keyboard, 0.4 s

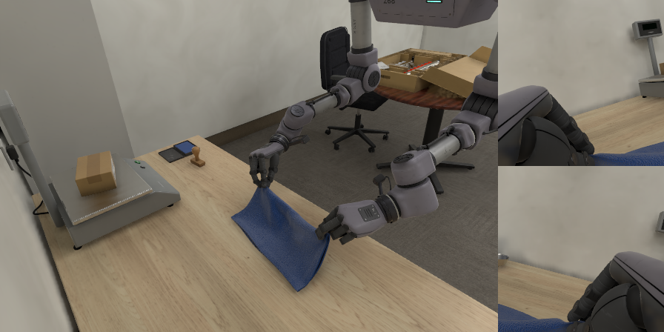R 5 551 826, -15 75 -64, -74 -51 -44, 1, tips 15 37 125, 21 52 126, 5 54 124, -12 43 56, -28 40 51. L 137 551 604, -64 75 17, 72 51 47, 0, tips 14 -39 125, 21 -53 127, 5 -56 125, -12 -43 56, -28 -40 51. Base. Camera 649, -4 51 86, 100 7 0

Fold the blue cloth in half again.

R> d39 f45 w23 k1 j1 x1 L> d38 f44 w24 k1 j1 x1
